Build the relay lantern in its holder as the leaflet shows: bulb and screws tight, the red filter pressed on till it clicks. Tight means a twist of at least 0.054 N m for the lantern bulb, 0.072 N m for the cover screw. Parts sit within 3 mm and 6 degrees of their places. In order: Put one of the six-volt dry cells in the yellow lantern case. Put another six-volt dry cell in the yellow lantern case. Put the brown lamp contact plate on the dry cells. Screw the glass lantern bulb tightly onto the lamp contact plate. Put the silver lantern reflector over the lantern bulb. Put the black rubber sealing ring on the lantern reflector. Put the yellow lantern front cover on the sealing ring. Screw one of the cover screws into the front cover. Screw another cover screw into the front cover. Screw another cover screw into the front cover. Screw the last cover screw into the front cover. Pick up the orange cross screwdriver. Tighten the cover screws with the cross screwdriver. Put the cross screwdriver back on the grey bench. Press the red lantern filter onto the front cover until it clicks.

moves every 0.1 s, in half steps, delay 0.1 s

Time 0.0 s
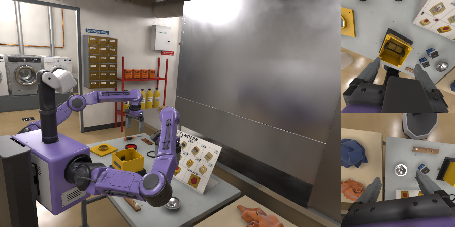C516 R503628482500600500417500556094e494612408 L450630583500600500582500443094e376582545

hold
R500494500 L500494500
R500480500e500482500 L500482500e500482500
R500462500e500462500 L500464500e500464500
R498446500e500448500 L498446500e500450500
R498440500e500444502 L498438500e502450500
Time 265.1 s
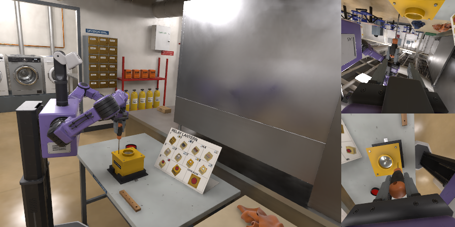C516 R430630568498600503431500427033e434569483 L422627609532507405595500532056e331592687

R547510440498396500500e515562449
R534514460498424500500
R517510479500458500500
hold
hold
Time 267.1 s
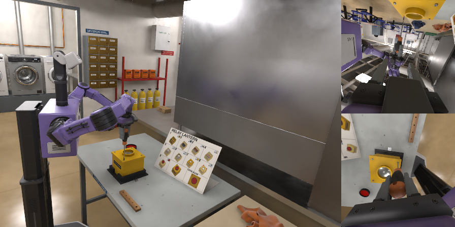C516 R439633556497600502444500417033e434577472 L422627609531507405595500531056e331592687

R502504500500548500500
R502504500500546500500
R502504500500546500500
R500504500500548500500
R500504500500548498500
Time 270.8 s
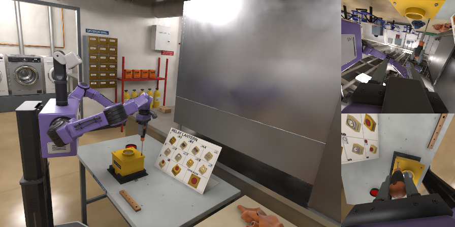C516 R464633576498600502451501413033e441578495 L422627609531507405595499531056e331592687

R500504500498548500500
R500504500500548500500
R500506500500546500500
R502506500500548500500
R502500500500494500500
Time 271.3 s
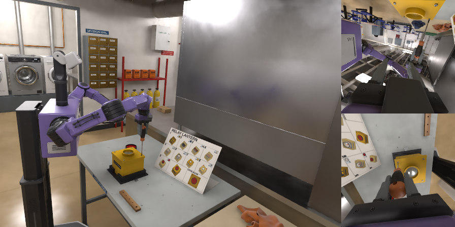C516 R464633576499600503423501436033e438573495 L422627609531507405595500531056e331592687

hold
hold
hold
hold
R500492500
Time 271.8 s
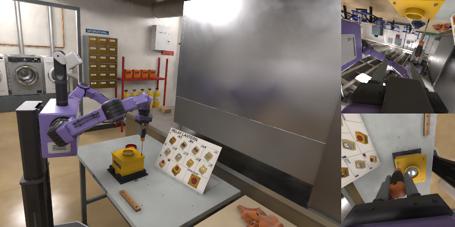C516 R464633576498600503425500434033e438573495 L422627609531507405595500532056e331592687

R498482504500496500500
R483482521500480500500e501500516
R464488542500460500500e504506534
R443494567498438500500e507512554
R432494583498424500500e504514570
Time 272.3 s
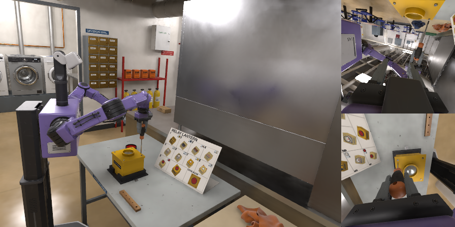C516 R461631579498600502432500426033e438573498 L422627609531507405595500532056e331592687

R425496590500418500500e502516578
R428498586502420500500e498518576
R443504567502432500500e499520562
R460512544502446500500e502522542
R481512521500468500500
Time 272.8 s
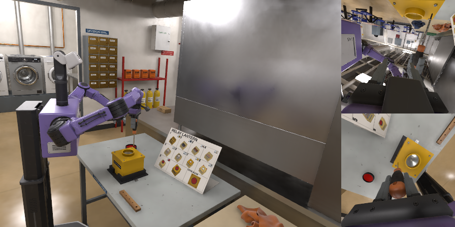C516 R446630598497600500485500401033e439576514 L422627609531506405595500532056e331592687

hold
R500502502500496500500
R500500500
hold
hold
hold
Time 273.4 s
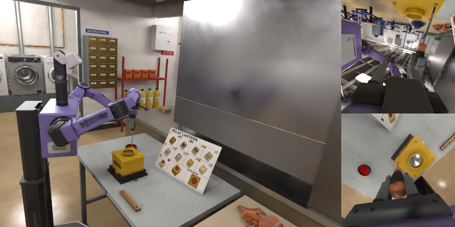C516 R444632601497600500499500400033e439578517 L422627609531507405595500532056e331592687

R500502498
R500504500500510500500
R500506500500526500500
R500506500500538500500
R500504500500546500500
R500504500500548500500
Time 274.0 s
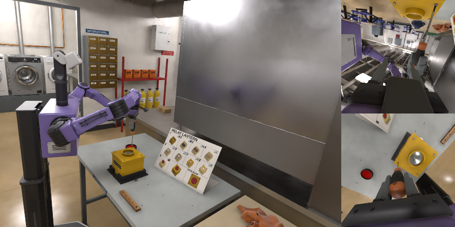C516 R444633601497600500483500401033e438577517 L422627609531507405595500532056e331592687

R498504500500548500500
R500506500500546500500
R500506500500546500500
R500506500500548500500
R500504500500548500500
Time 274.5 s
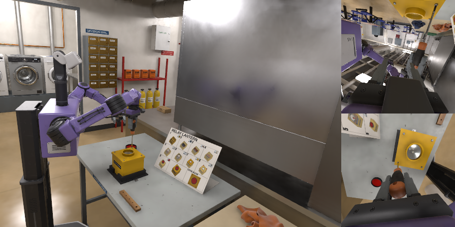C516 R444633601498600502449501414033e436573516 L422627609531507405595499531056e331592687

R500504500500548500500
R500506500500548502500
R500506500498548502500
R500506502498548500500
R500506502498546500500
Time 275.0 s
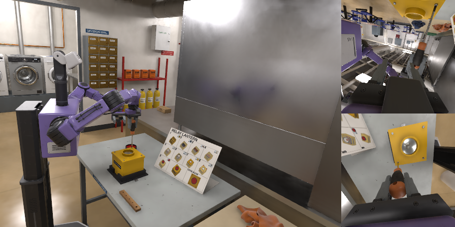C516 R444633601499600503421501439033e433568517 L422627609531507405595500531056e331592687

R500506500500546500500
R500504500500548502500
R500506500500548502500
R500504500500548502500
R500504500500546500500
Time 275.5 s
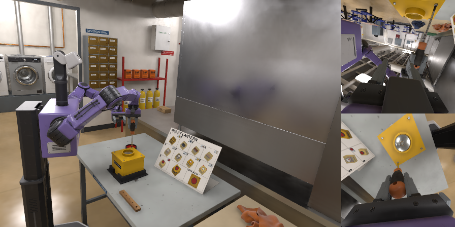C516 R444633601499600503404500472033e429563518 L422627609531507405595500531056e331592687

R498504500500548500500
R500506500500548500500
R500506500500542502500
R502500500500492500500
hold
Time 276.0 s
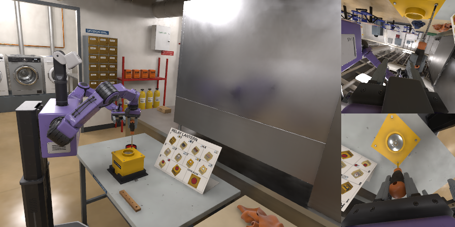C516 R444633601501600503400501505033e424559519 L422627609531507405595499531056e331592687

hold
hold
hold
R500500500500486500500
R500500500500474500500
